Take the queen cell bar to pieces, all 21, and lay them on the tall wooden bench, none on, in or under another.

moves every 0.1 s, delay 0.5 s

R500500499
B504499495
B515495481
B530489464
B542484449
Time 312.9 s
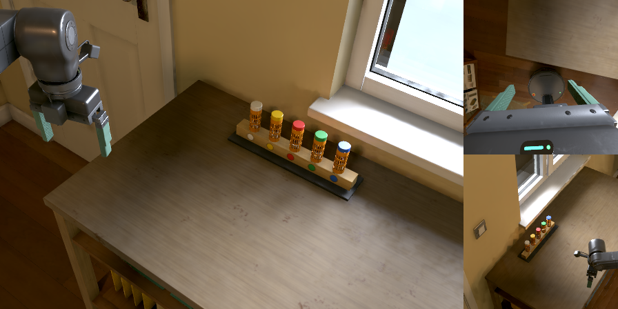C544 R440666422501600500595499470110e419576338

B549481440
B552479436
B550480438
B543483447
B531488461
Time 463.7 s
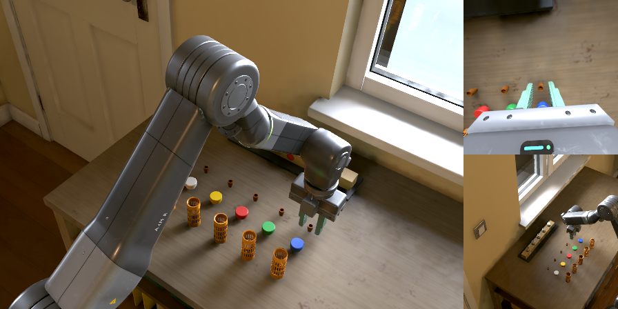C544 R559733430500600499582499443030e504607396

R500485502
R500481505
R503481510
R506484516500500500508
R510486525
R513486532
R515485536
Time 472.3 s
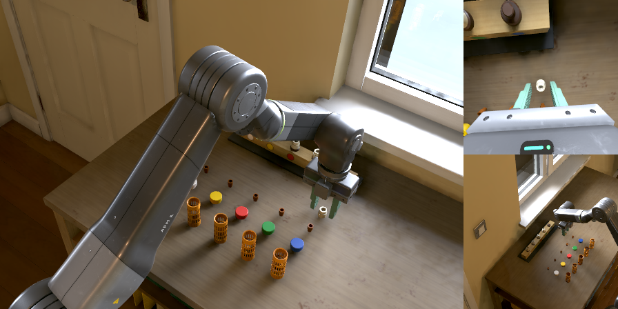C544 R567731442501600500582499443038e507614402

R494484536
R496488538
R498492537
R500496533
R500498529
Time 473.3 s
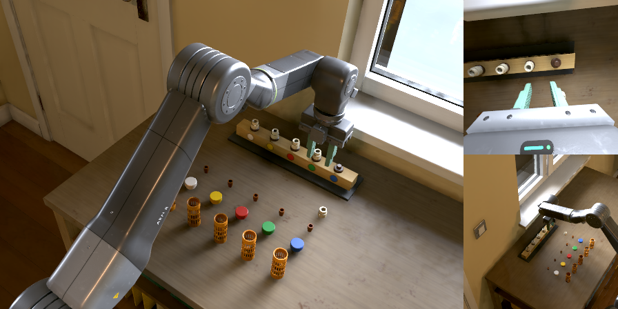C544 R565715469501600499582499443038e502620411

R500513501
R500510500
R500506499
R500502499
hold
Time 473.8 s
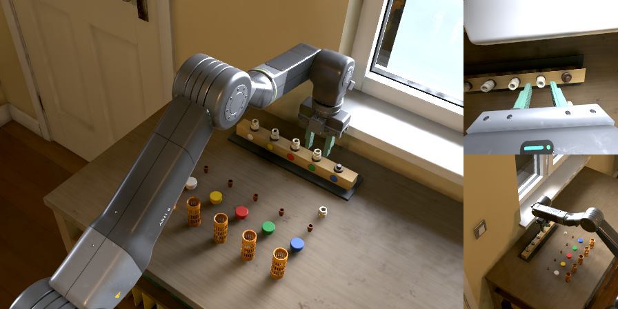C544 R566719478501600499582499443038e503628417

hold
hold
R500499499500500500495
hold
hold
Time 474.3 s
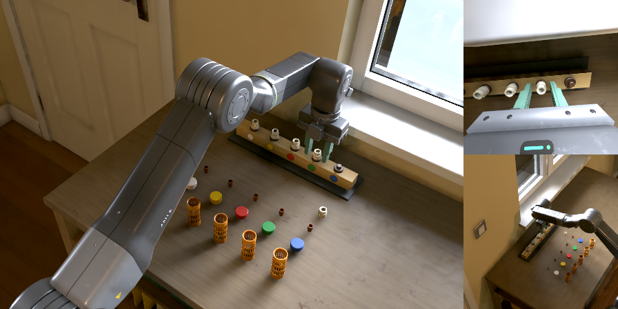C544 R566723478501600499582499443038e504631418

hold
R499499499500500500495
hold
R499499499500500500495
hold
R499499499500500500495
hold
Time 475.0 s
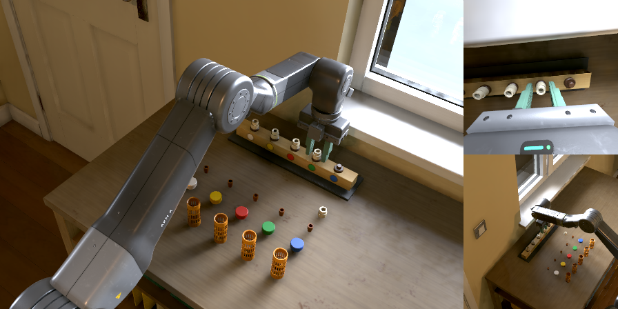C544 R566723478501600499582499443033e504631418

R499499500500500500495
hold
hold
hold
R499498499
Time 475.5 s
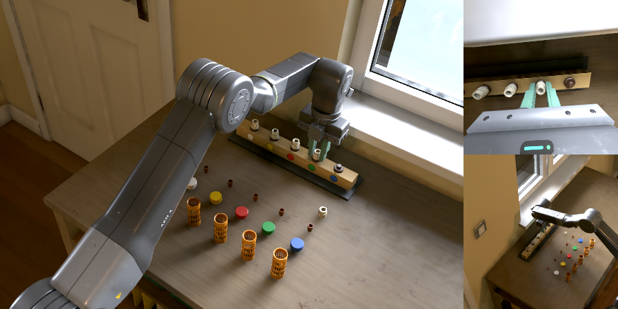C544 R566723478501600499582499443020e504631418

R499497499
R499496499
R500494499
R499492499
R499491499
R499491499
R499492499
R500495499
R500496499
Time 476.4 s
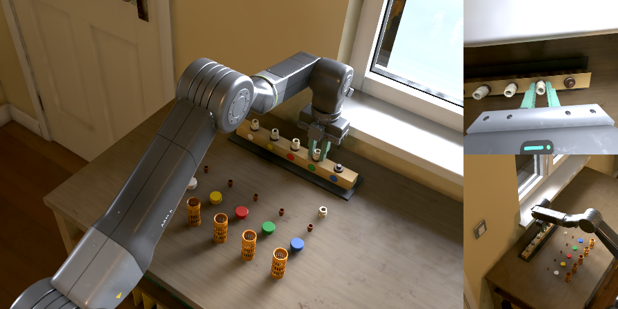C544 R566723478500600499582499443020e504631418

hold
hold
R499499500
hold
R499499499
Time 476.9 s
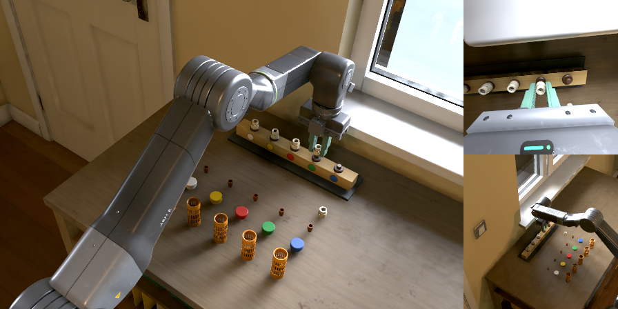C544 R566719478501600499582499443020e503629417

R499497498
R499494498
R496493494
R493495488
R490496482
R487499476
R483503471
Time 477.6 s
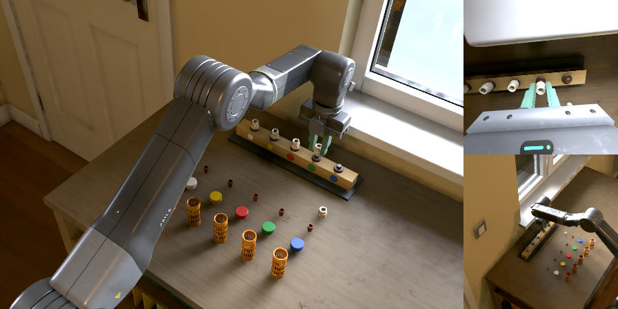C544 R566719478501600499582499443020e503629417

R481509467
R482514468
R485518472
R488520478500500500500
R490521483
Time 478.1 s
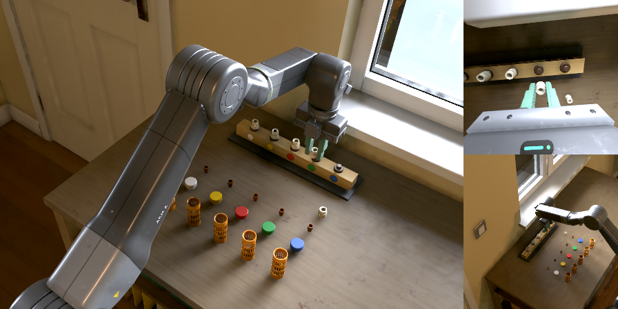C544 R562717471501600499582499443020e501620413

R493520490
R497518494
R499514497
R499510498
R500505499
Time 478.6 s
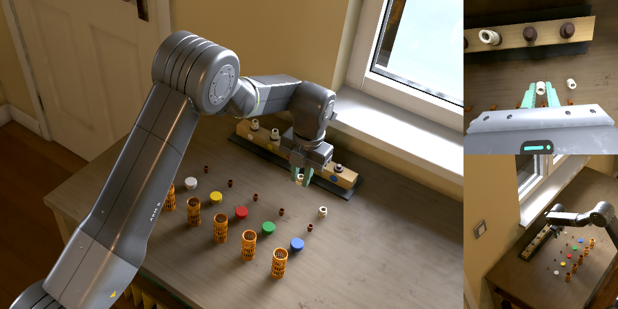C544 R553725456501600500582499443020e497611407

R500502499
hold
hold
hold
R499499499500500500518
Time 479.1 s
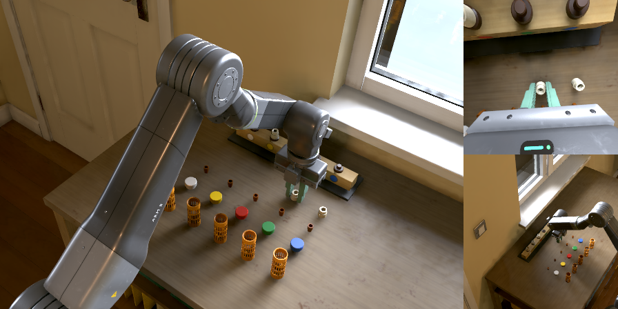C544 R552734453501600500582499443020e499614408

hold
hold
hold
hold
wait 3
R500496500
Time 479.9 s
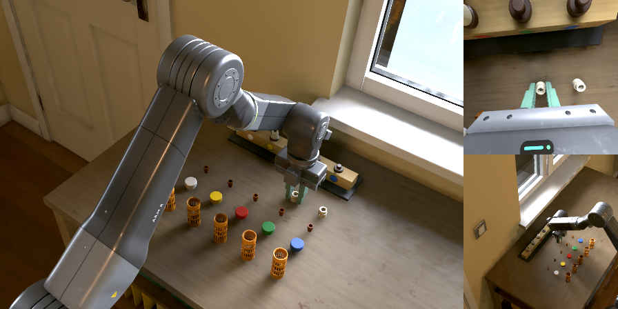C544 R552735453501600500582499443023e499614408

R500492500
R500485500
R500480500
R500477503
R499478508
R498481517
R498484524
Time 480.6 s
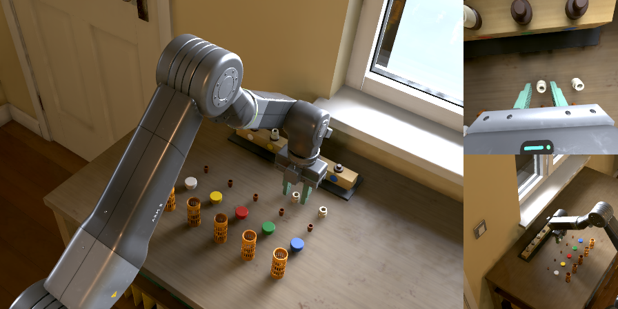C544 R552733453501600499582499443038e499613408

R499484530
R500483535
R501486536
R501491534
R502495530
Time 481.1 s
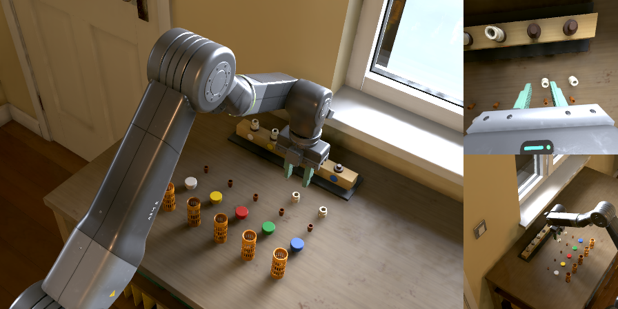C544 R552722458501600500582499443038e496610406

R502498527
R502500521
R501503516
R500508511
R499513507
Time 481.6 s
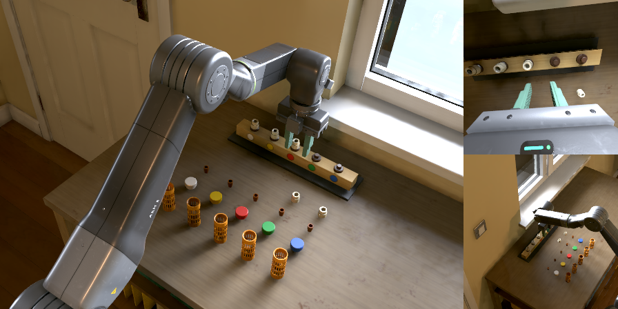C544 R553715477501600499582499443038e495617414

R499514503
R500512500
R500509499
R500506499
hold
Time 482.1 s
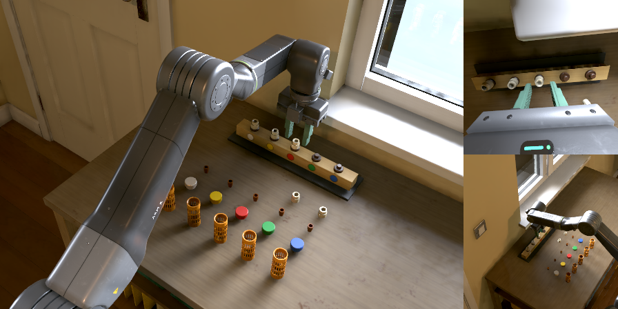C544 R553718486501600499582499443038e496627420

R499500499
hold
hold
R500499499500500500495
hold
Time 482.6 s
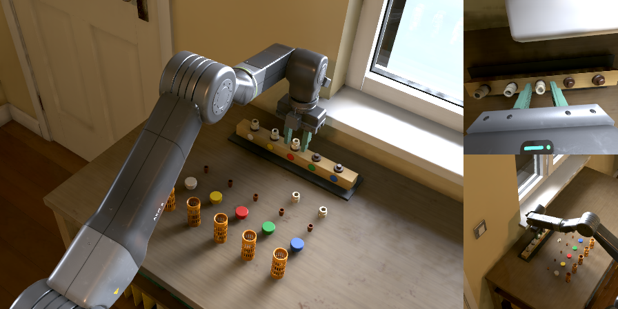C544 R554723487501600499582499443038e497630422

hold
R500499499500500500495
hold
R499499499500500500495
R499499499
R499499499501500500495
hold
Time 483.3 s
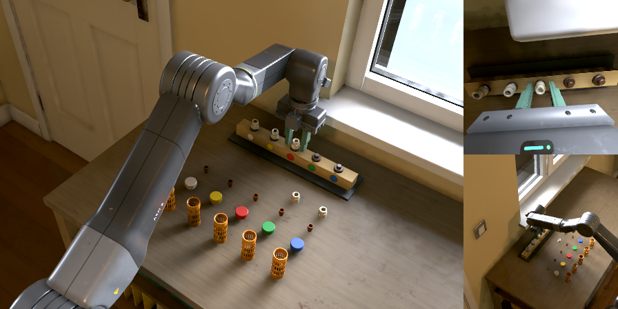C544 R554723487501600499582499443033e497630422

R500499499500500500495
hold
hold
hold
hold
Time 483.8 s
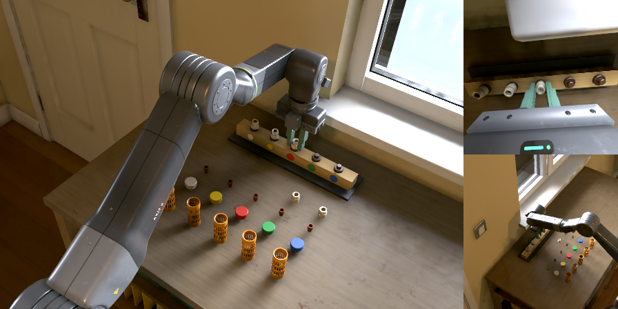C544 R553723487501600500582499443020e497630422

hold
R500498499
R500497499
R500496499
R500494499
R500492499
R500491499
R500491499
R500492499
R499495499
R499496499
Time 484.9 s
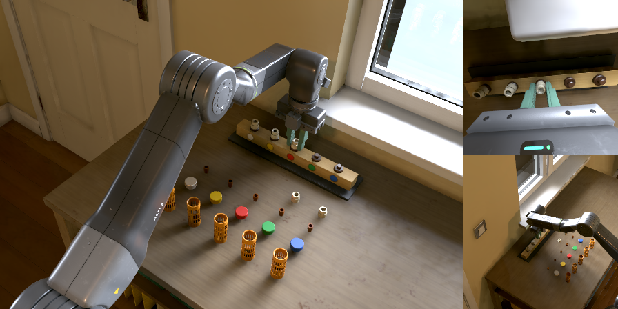C544 R553723487500600500582500443020e497630422

hold
R500498500
hold
hold
R499497498
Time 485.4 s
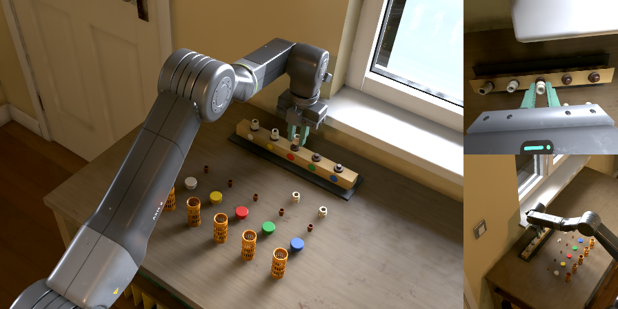C544 R554719487501600500582499443020e497628421

R498494497
R496493494
R493495489
R488497482
R484500476
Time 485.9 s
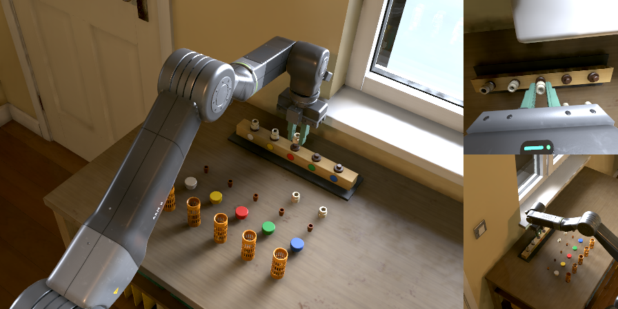C544 R554719487500600500582499443020e496628421

R481505471
R480510469
R480514471
R482517474
R485520480
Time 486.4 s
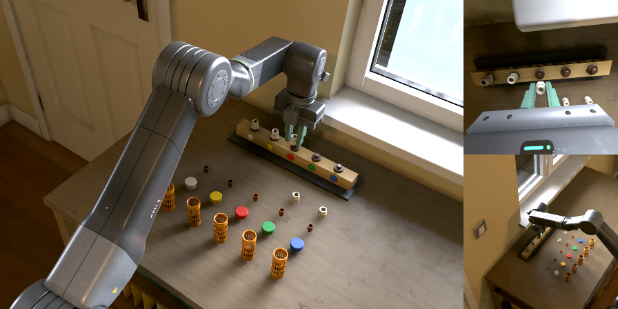C544 R551717483501600500582499443020e494622418

R489522485
R493520491
R496517495
R498513498
R499510498
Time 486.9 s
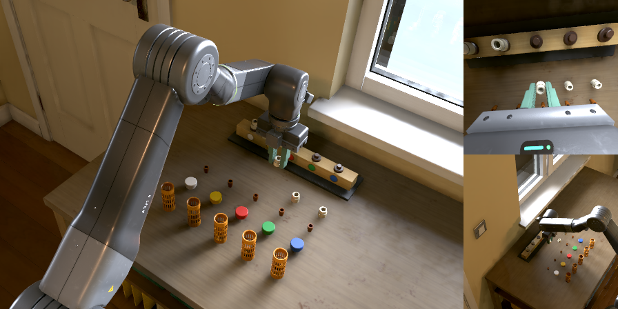C544 R540723468501600500582499443020e490611411

R500506499
R500502499
R500500499
hold
hold
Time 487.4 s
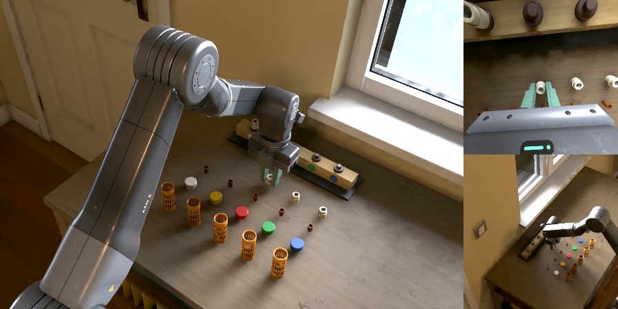C544 R537733464500600500582499443020e490613413

R499499499500500500518
hold
hold
R500499500
hold
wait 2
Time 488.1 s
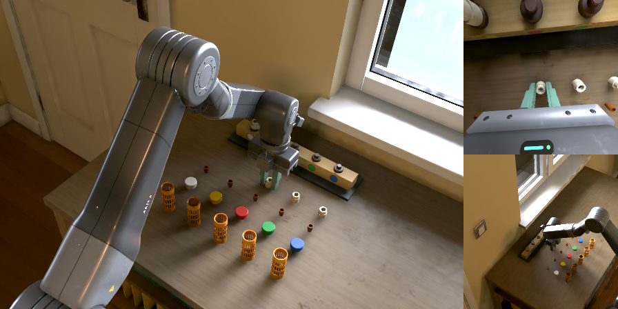C544 R537735464500600500582499443020e490614414

hold
R499496499
R499491499
R499483500
R498477501
R499475506
R500476513
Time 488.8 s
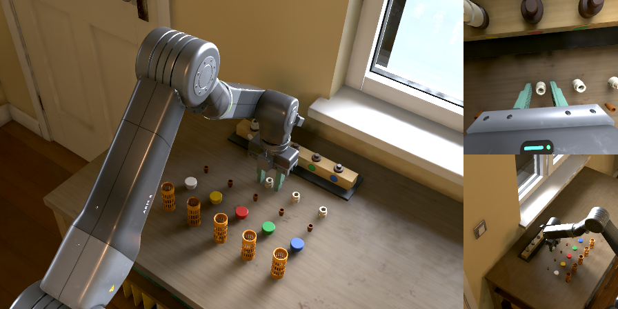C544 R537735464500600500582499443038e490614414

R501478522
R501480528
R502483534
R504485537
R505490535
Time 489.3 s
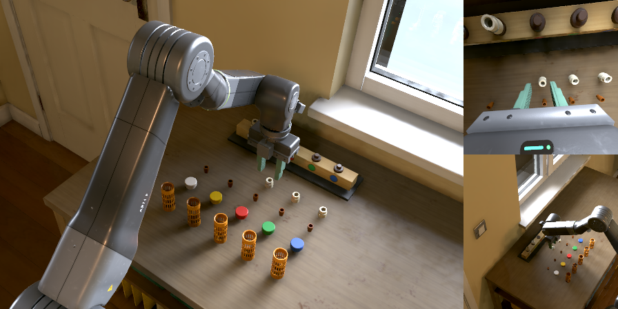C544 R536725466501600500582499443038e488610411

R505495532
R505499527
R504502521
R503507514
R502512508
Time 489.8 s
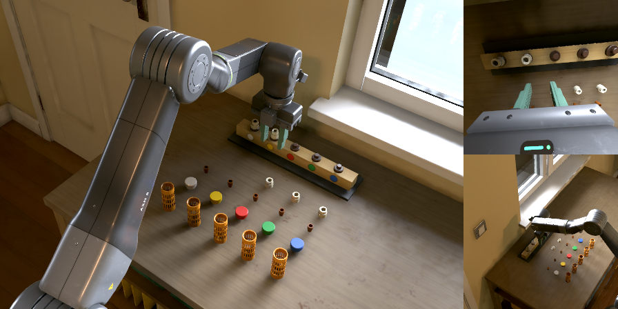C544 R538715483500600499582499443038e487615416

R501516503
R500515500
R499511499
R500506499
R500502499
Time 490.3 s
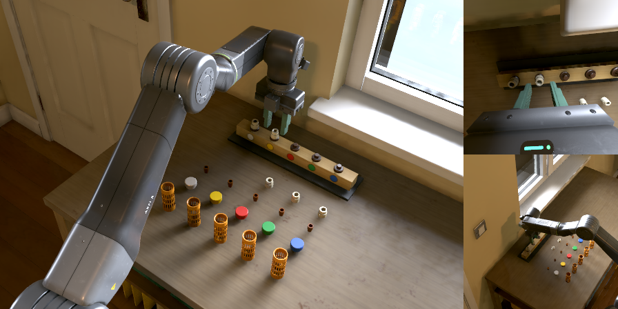C544 R541717495500600499582499443038e489627424

hold
hold
R500499499500500499495
hold
hold
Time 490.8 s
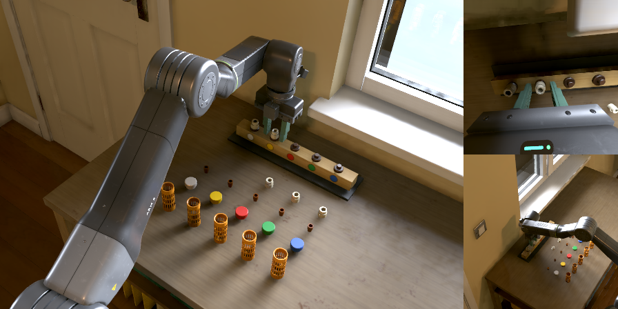C544 R541724496500600499582499443038e490630426

hold
hold
R499499499500500500495
hold
R500499499500500500495
hold
